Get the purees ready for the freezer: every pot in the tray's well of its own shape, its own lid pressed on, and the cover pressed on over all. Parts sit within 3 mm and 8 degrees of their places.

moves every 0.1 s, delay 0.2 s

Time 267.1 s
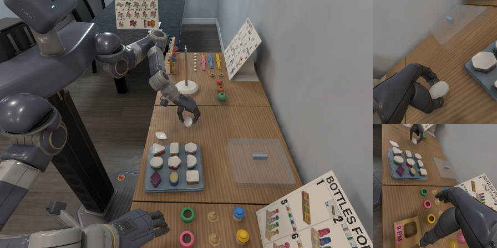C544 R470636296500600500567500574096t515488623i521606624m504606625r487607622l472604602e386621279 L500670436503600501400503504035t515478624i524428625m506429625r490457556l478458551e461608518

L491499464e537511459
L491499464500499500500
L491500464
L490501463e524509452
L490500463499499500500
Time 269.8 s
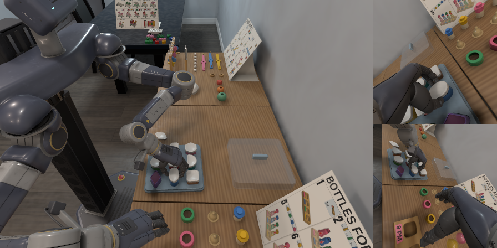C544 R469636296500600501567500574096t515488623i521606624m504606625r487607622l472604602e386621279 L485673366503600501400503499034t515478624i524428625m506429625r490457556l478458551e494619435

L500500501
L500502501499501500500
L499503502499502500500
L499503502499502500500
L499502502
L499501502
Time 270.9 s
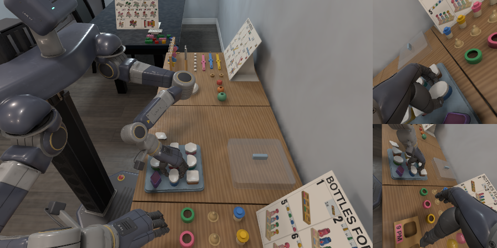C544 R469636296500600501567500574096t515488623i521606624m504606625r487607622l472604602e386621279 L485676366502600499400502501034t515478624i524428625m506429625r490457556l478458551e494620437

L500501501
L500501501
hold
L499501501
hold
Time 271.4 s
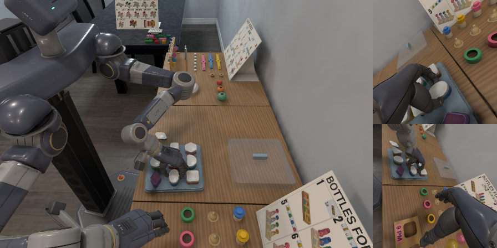C544 R469636296500600501567500574096t515488623i521606624m504606625r487607622l472604602e386621279 L485676366502600499400502501034t515478624i524428625m506429625r490457556l478458551e494621437

hold
L500500501
L500501501t502484496i499508498m500508498
L499501501
hold
L499501501
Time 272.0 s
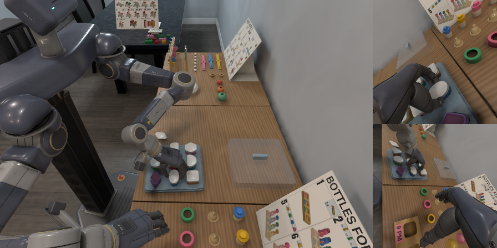C544 R469636296500600501567500574096t515488623i521606624m504606625r487607622l472604602e386621279 L485677366502600499400502501034t515478624i524428625m506429625r490457556l478458551e494621437

hold
L499501501
hold
L500502501
hold
L499499501
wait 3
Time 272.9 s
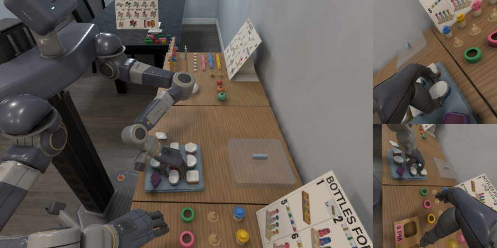C544 R469636296500600501567500574096t515488623i521606624m504606625r487607622l472604602e386621279 L485677366502600499400502501034t516478624i524428625m506429625r490457556l478458551e494622437

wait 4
L499501501
hold
L499501501
hold
L499502501
hold
L499502502
L499503502
Lt500484497
hold
L499503501
L499504501
L499505502
hold
hold
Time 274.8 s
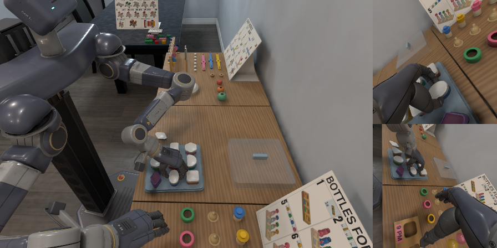C544 R469636296500600501567500574096t515488623i521606624m504606625r487607622l472604602e386621279 L485678366503600498400503501034t515478624i524428625m506429625r490457556l478458551e493622437

L499505501
hold
L499505502
L500506502
hold
L499507501
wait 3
L499503501t501490498i500504499m500504499
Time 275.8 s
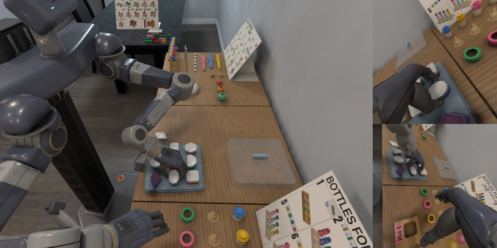C544 R469636296500600500567500574096t515488623i521606624m504606625r487607622l472604602e386621279 L486678366503600498400503501034t515478624i524429625m506430624r490457556l478458551e493622437

L499501501t500499500i500501500m500501500
L499501501t500501500i500499500m500499500
Lt500503500i500497500m500497500
hold
hold
Li500501500m500499500r500501501l500500501
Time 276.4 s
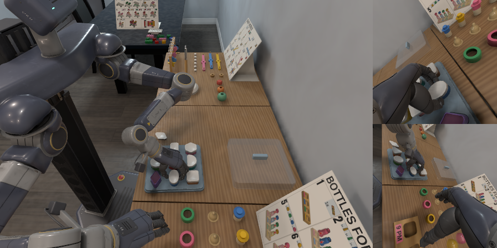C544 R470636296500600501567500574096t515488623i521606624m504606625r487607622l472604602e386621279 L485678366502600499400502501039t515481624i524426625m506427625r490457556l478458551e493622437

Li500500501m500499500r500502503l500502504
L499499501m500498500r500503504l500501503
L499495501i500499500r500501506l501502505
L499490502i500499500m500499501r500501504l501501504
L498485506r500500504l501501504
L496482512t500505500i500495500m500496500e504489506
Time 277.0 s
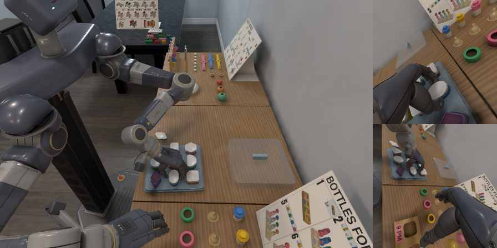C544 R469636296500600501567500574096t515488623i521606624m504606625r487607622l472604602e386621279 L485676366502600499400502501042t515482624i524425625m507424625r490460562l479461556e494622437

L493486523500497500500t500506500i500494500m500494500r500500502l500500502e506482510
L491492534501493500500r500500502e506477513
L489497538501492500500e505476513
L489500538500492500500e505476512
L489502538500492501500e504476511
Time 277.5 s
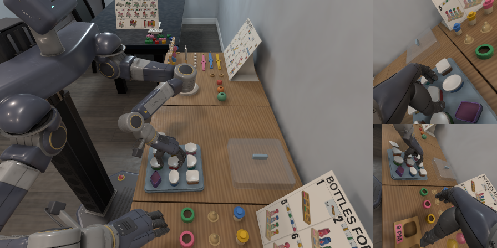C544 R469635296500600501567500574096t515488623i521606624m504606625r487607622l472604602e386620279 L482670378503600499400503495053t515487624i524419625m507419625r490460565l479461559e496615442

L490501537501492501500e502475510
L491499537501492500500e500473508
L490500538501492500500e499472507
L489500538501492500500e498473507
L490498537501491500500e498481509
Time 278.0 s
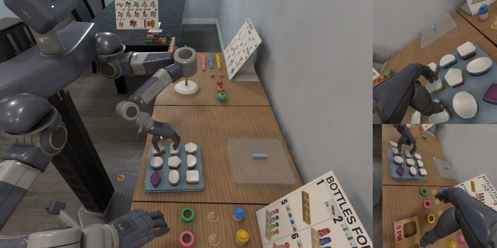C544 R469636296500600501567500574096t515488623i521606624m504606625r487607622l472604602e386620279 L476671398503600500402502480054t515488624i524419625m507418625r490460566l479461559e497601448

L489498537501491501500
L489500537501492501500
L490502537501492500500e501503515
L490506535501492500500
L492516527501494500500
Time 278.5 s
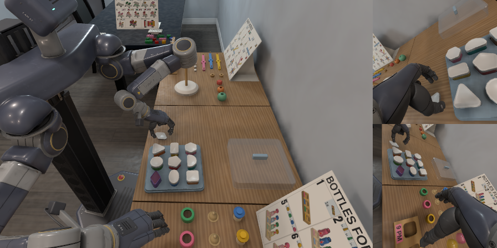C544 R469636296500600501567500574096t515488623i521606624m504606625r487607622l472604602e386621278 L470671418502600501407502464054t515488624i524419625m507418625r490460566l479461559e497594455

L495525518500496500500
L498526510e501523502
L499522504
L500515501
L500508500
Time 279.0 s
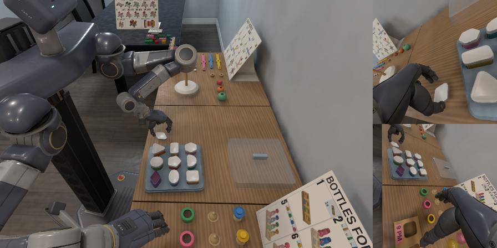C544 R470636296500600501567500574096t515488623i521606624m504606625r487607622l472604602e386620279 L467683429502600501410502457054t515488624i524419625m507418625r490460566l479461559e497604458

L499503501
L499501501
hold
hold
L499501500t500497500i500503500m500504500
L499503500t500494500i500502500m500502500
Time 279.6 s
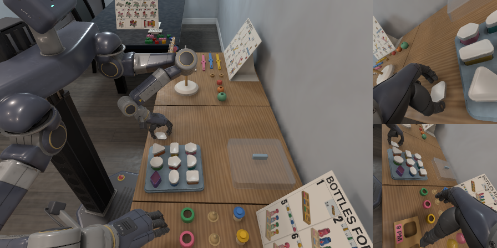C544 R469636296500600501567500574096t515488623i521606624m504606625r487607622l472604602e386620279 L467685429502600502410502457054t515488624i524419625m507418625r490460566l479461559e497606458

L499504501t500497500i500503500m500503500
L499503501t500495500i500502500m500502500
Lt500501500i500501500
Lt500497500i500504500m500504500
Lt500496500i500505500m500505500
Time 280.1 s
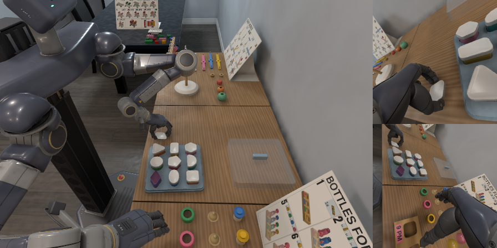C544 R469636296500600501567500574096t515488623i521606624m504606625r487607622l472604602e386620279 L467686429502600501410502457046t515483624i524422625m507422625r490460566l479461559e497607457

Li500505500m500505500
Lt500496500i500505500m500505500
Lt500501500i500502500m500501500
Lt501494499i500502499m500503499
Lt501486498i499505499m500505498r500500497l500500497
L499501501t502481496i499507498m499508497l501500497
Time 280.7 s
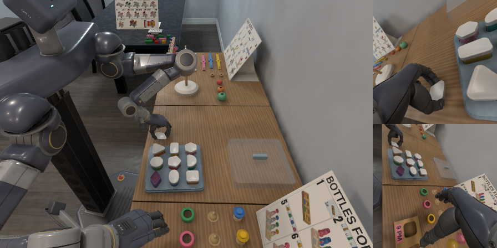C544 R469636296500600501567500574096t515488623i521606624m504606625r487607622l472604602e386620279 L467686429502600501410502457040t515483624i524427626m507427626r490460566l479461559e497607458

Li499507499r500500497
Lt501482497i499508499r500500497l501499498
L500500501m500508498l500500498
L500499501r500500497l500500498
Lr500500497l500500498
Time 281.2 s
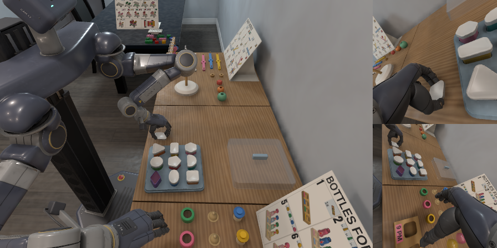C544 R469636296500600501567500574096t515488623i521606624m504606625r487607622l472604602e386620279 L467686429502600501410502457038t515481624i524428625m506428625r490460562l479461556e497607457

L499499501
Lr500499497l500499498
hold
hold
L500496501r500499499l500499499
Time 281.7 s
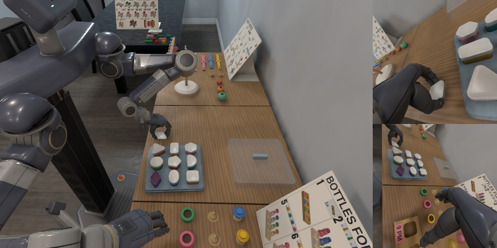C544 R469636296500600501567500574096t515488623i521606624m504606625r487607622l472604602e386620279 L467686429502600502410502457038t515480624i523428625m506428625r490460558l479460553e497607457

L499491501
L499486501
L499480501t500483496r499499499
L500473499500502500500
L500471494500504500500e498472500
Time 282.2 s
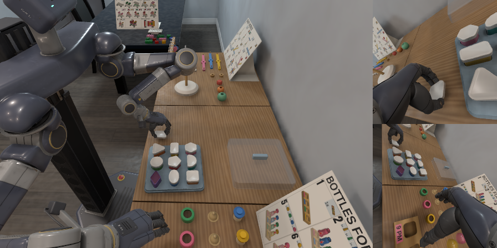C544 R469636296500600501567500574096t515488623i521606624m504606625r487607622l472604602e386620279 L467682429502600502410502457038t515480624i523428625m506428625r490458557l478459551e497605458

L499478483500508500500e498468485
L498488473500513500500
L499495468500515500500
L500499468500514500500e498494480
L499500468500514500500
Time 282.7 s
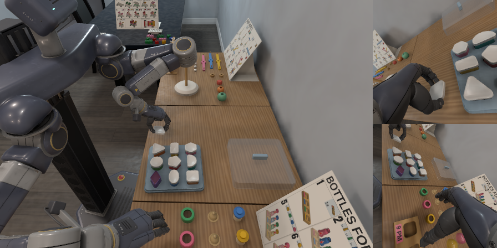C544 R469635296500600500567500574096t515488623i521606624m504606625r487607622l472604602e386621278 L467670421502600502405503468038t514480624i523428625m506428625r490458556l478459551e496594454

L498500468499515500500
L499499468499514500500e497495485
L499499468500514500500
L499500467500515500500
L499501467499514500500e497497488
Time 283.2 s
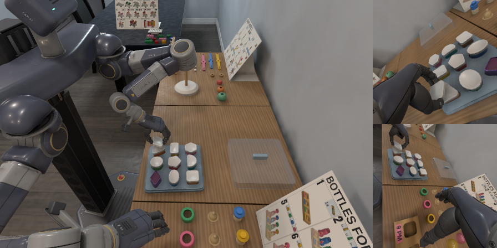C544 R469636296500600500567500574096t515488623i521606624m504606625r487607622l472604602e386621278 L467670403502600501400502495038t514480624i523428625m506428625r490458556l478459551e496591444

L500500468499514500500
L499500469499515500500
L499500469499514500500
L498500468499514500500
L498500467499514500500
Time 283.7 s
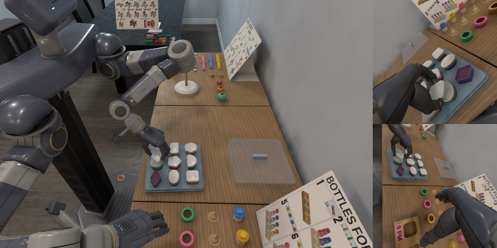C544 R469636296500600501567500574096t515488623i521606624m504606625r487607622l472604602e386621279 L467670382502600501403502526038t514480624i523428625m506428625r490458556l478459551e494590436

L498500469500513500500
L499502476500509500500
L499505484499504500500
L500507492
L500506498
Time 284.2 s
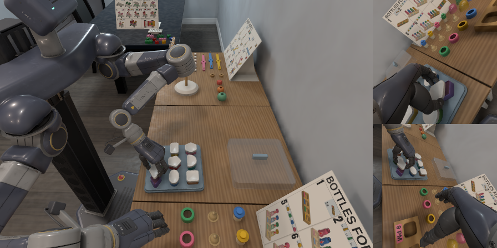C544 R469636296500600501567500574096t515488623i521606624m504606625r487607622l472604602e386621279 L467671367502600501411502546038t514480624i523428625m506428625r490458556l478459551e493592432

Lt502483497i499509498r500499500
hold
L499500501
hold
hold
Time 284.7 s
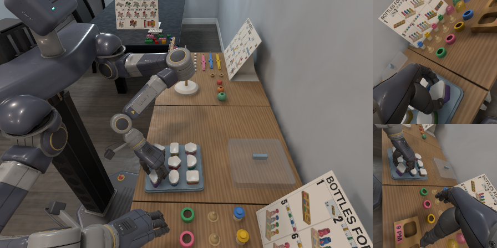C544 R469636296500600500567500574096t515488623i521606624m504606625r487607622l472604602e386621279 L467673364502600500411502546038t514480624i523428625m506428625r490457556l478459551e493594430

L499500502
L499501502499501500500
L500502502499501501500
L500502501
L500501501
L500501501
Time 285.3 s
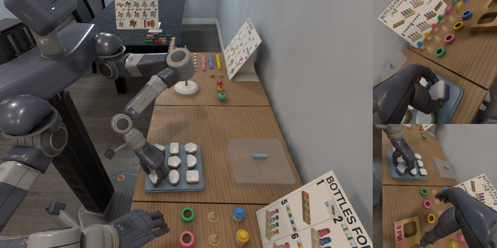C544 R469636296500600501567500574096t515488623i521606624m504606625r487607622l472604602e386621279 L467674364502600499412502547038t514481624i523428625m506428625r490457556l478459551e493594431

L500501501
L500501501
L499501501
L499501501
L499501501e499498499
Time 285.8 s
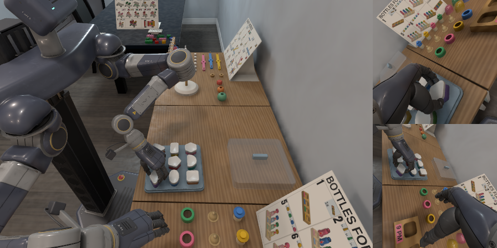C544 R469636296500600501567500574096t515488623i521606624m504606625r487607622l472604602e386621279 L467675364502600499412502547038t514481624i523428625m506428625r490457556l478459551e493595431

L499501501
L499501501
hold
L500501501
L499501501
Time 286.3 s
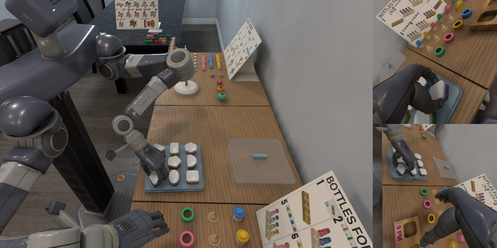C544 R469636296500600501567500574096t515488623i521606624m504606625r487607622l472604602e386621278 L467676364502600499412502547038t514481624i523428625m506428625r490457556l478459551e493595431

L499501501
L499501501
L499501501
L499501501
hold
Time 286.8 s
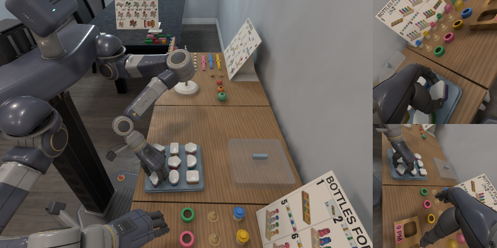C544 R469636296500600501567500574096t515488623i521606624m504606625r487607622l472604602e386621278 L467677364502600499412502547038t514481624i523428625m506428625r490457556l478459551e493596431

L499501501
hold
hold
L499502501
hold
L499499501
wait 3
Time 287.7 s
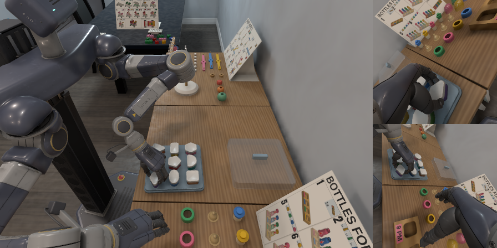C544 R469636296500600500567500574096t515488623i521606624m504606625r487607622l472604602e386621278 L467677364502600499412502547038t514481624i523428625m506428625r490457556l478459551e493596430

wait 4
L500501502
hold
L499502501
hold
L500502502
hold
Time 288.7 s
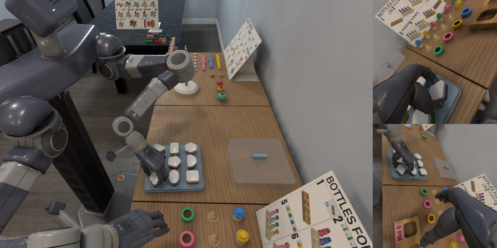C544 R469636296500600500567500574096t515488623i521606624m504606625r487607622l472604602e386621278 L467677364502600499412502547038t514481624i523428625m506428625r490457556l478459551e493596430

hold
L499503502
hold
L499503501
L499504501
hold
L500504501
hold
L500505501
hold
L499505502m500507499
hold
L499506502
hold
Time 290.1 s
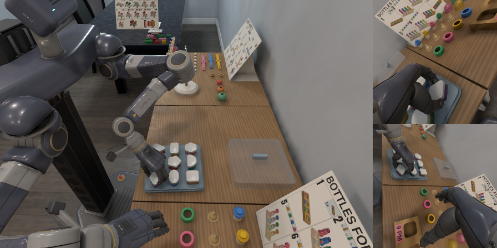C544 R469636296500600501567500574096t515488623i521606624m504606625r487607622l472604602e386621278 L467678364502600498412502547038t514481624i523428625m506428625r490457556l478459551e493597430

L499506502
hold
L499507502
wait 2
L499504502t501485497i500507499m500506499
L499501502t501494499i500503499m500503499
Lt500501500i500499500m500499500
Lt500502500i500498500m500498500
Lt500503500i500497500m500497500
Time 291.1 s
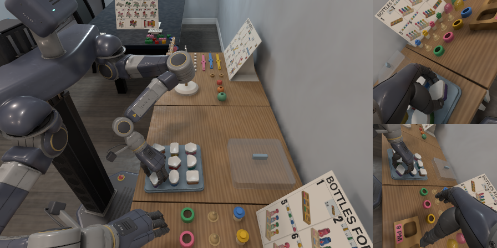C544 R469636296500600501567500574096t515488623i521606624m504606625r487607622l472604602e386621278 L467678364502600499412502547039t514481624i524428625m507428625r490457556l478459551e493597430

Lt500503500
Lt500502500m500498500
Lt501500500i500498500m500498500r500502503l500501502
L500498500r500503504l500502505
L500494500r500503504l500501504
L500489501r500501505
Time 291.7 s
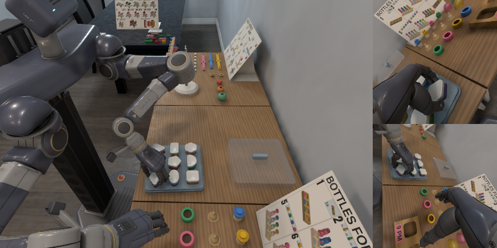C544 R469636296500600501567500574096t515488623i521606624m504606625r487607622l472604602e386621278 L467678364502600499412502547046t514485624i524424625m507424625r490458557l478459552e493597430

L501483502r500500504l501500502e500487506
L505478503
L518480505500504499500r500500502l500500502
L530486507501509498500t500496500i500503500m500504500r500500502l500501503e505484534
L535493508501512497500i500501500m500502500l500501502
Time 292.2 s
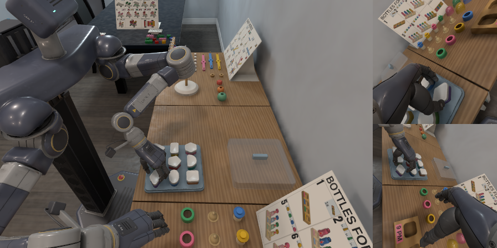C544 R469636296500600501567500574096t515488623i521606624m504606625r487607622l472604602e386621278 L468671364502600499412502547046t515484624i524423625m507423625r490460564l479460557e493592433

L536497508501513496500t500491499i500504500m500504499r500499499l501500500
L536498509501513496500t500499500i500500501m500501500r500500501l501500500e500490535
L537498510501513497500t500494499i500503500m500504499r500500499l500500499
L537498510502513497500t500502500i500499500m500499500r500500501l500500501
L538498509502513496500i500501500m500500501e496492525
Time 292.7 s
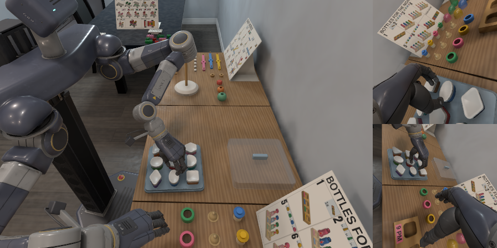C544 R470636296500600500567500574096t515488623i521606624m504606625r487607622l472604602e386621278 L487667369507600500424505565036t515478624i524426625m507427625r490460565l479461559e495585453

L538498509501513496500t500503501
L537498509501513497500e495490516
L537499508501513497500
L537498507501513496500e498503512
L537497508501513496500
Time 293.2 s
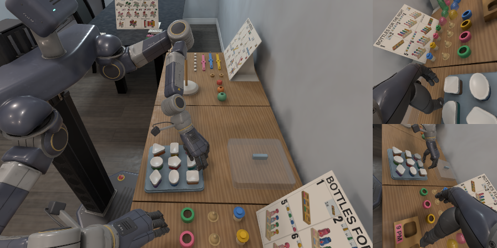C544 R469636296500600501567500574096t515488623i521606624m504606625r487607622l472604602e386621278 L508667374513599502443506582038t515480624i524427626m507427626r490460566l479461560e492580466

L537497508501513497500
L538496508501513496500
L538498508502513496500
L538498508502513496500
L538498508502513496500
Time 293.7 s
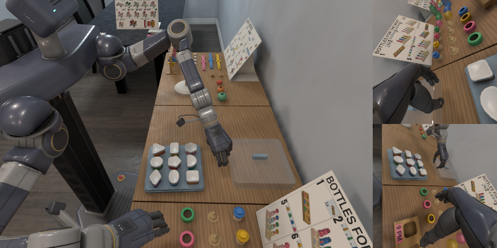C544 R469636296500600501567500574096t515488623i521606624m504606625r487607622l472604602e386621278 L532665378521598500467507594038t515480625i524427626m507427626r490460566l479461560e492588473

L537498508502514496500e505534496
L537498507502514496500
L537498508501514496500
L537498509501513496500
L537500510501508497500e504511470
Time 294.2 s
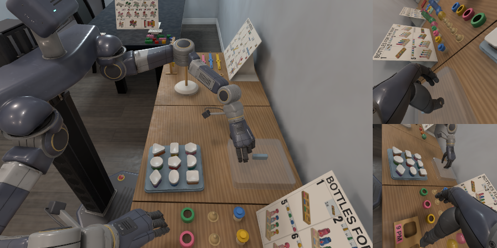C544 R469636296500600500567500574096t515488623i521606624m504606625r487607622l472604602e386621278 L551665382526597498490505599038t515480625i524427626m507427626r490460566l479461560e495604472

L535503509
L524511507
L512517505
L505513503500500499500
L501508502
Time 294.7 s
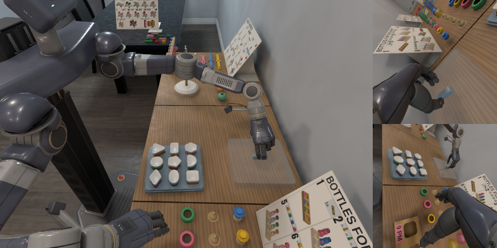C544 R469636296500600501567500574096t515488623i521606624m504606625r487607622l472604602e386620279 L569667387528596495503504600038t515480625i524427626m507427626r490460566l479461560e497611458

hold
hold
hold
hold
L499503501t500494500i500505500m500506500
L499507500
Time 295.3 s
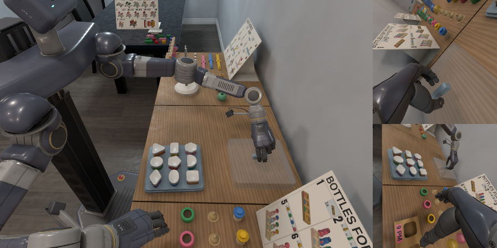C544 R469636296500600501567500574096t515488623i521606624m504606625r487607622l472604602e386620279 L571671387528596495503504600038t515480625i524427626m507427626r490460566l479461560e497614456

L499507500i500506500m500506500
L499504501t500495500i500505500m500504500
L499502502t500493498i500504499m500504498l500500499
Lt500498500i500502500m500502500l500501500
Lt500495499i500503499m500503499l500500499
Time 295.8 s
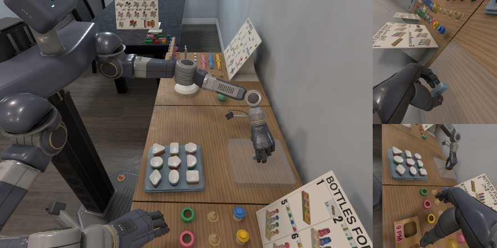C544 R469636296500600501567500574096t515488623i521606624m504606625r487607622l472604602e386620279 L571674387529596496503504600023t515472625i524434626m507435626r490460566l479461560e496615455

Lt500500501i500502501m500502501l500500501
Lt500497500i500504500m500505500
Lt500502500i500504500
Li500506500m500505500
Li500505500m500500499
Lt500499500i500501500m500501499
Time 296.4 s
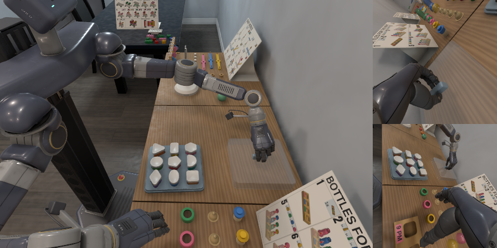C544 R469636296500600501567500574096t515488623i521606624m504606625r487607622l472604602e386620279 L571674387529596496503504600015t515469624i524439625m507439626r490460566l478461560e496616455

Lt501488497i499504498m499505498r500500499l501500498
Lt502477493i498509496m499511496r500500497l501500497
Lt503472489i497513494m499513494
L499498501t503474490r500500497l501500497
L499495501t503474490i498513495m499514494r500500497
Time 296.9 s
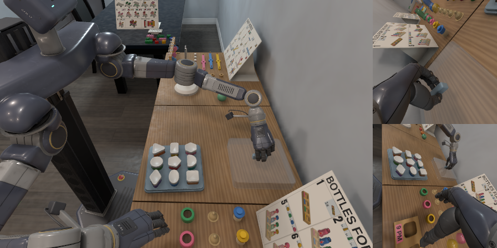C544 R469636296500600501567500574096t515488623i521606624m504606625r487607622l472604602e386620279 L571674387529596496503504600012t515468624i524442625m506442625r490460565l479461558e496616455

L499491501l500500498
L498486501r500500497l500500498
L497481500
L493475500t502473489m499513493r500499497l500499498
L488473501
